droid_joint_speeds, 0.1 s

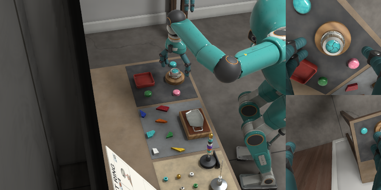R joints 139 43 -58 86 114 -115 -7, 439 -17 242, 0 0 -100, 0 100 0, 126, tips 0 -75 146, 12 74 147, -12 74 147. L joints 115 76 -68 108 -76 97 -157, 492 217 62, -1 0 -100, -80 61 1, 93, tips 0 58 146, 12 -52 147, -12 -52 147. Torso joints 355. Camera 535 1715 1305, 4 -73 -68, -100 -4 -2

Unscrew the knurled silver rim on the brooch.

[0.04, -0.01, 0.01, -0.02, 0.01, -0.02, 0.00, 0.00, 0.000, 0.000, 0.000, 0.000, 0.000, 0.000, 0.000, 0.000, 0.000, 0.16, 0.11, -0.42, 0.08, 0.01, -0.38, -0.22, 0.38, 0.000, -0.025, -0.010, 0.000, 0.034, -0.041, 0.000, 0.033, -0.041, -0.011]
